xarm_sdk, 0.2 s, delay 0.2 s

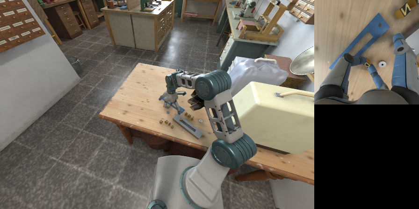R 554 170 27, 0 0 -100, -82 57 0, 13, tips 0 -15 157, 101 0 154, 0 17 157, -99 0 155. Camera 14 175 726, 60 10 -79, 17 -99 0
arm.set_servo_cartesian([553.9, 170.1, 27.2, 180.0, -0.1, -124.5])
arm.set_gripper_position(67)
arm.move_thumb(0.0, -15.1, 156.5)
arm.move_index(100.9, 0.0, 154.3)
arm.move_middle(0.0, 16.6, 156.9)
arm.move_ring(-98.5, 0.0, 155.3)

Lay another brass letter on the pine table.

arm.set_servo_cartesian([554.0, 170.1, 27.1, 180.0, 0.0, -124.5])
arm.set_gripper_position(91)
arm.move_thumb(0.0, -18.4, 156.7)
arm.move_index(99.1, 0.0, 155.4)
arm.move_middle(0.0, 19.9, 157.1)
arm.move_ring(-98.0, 0.0, 155.1)
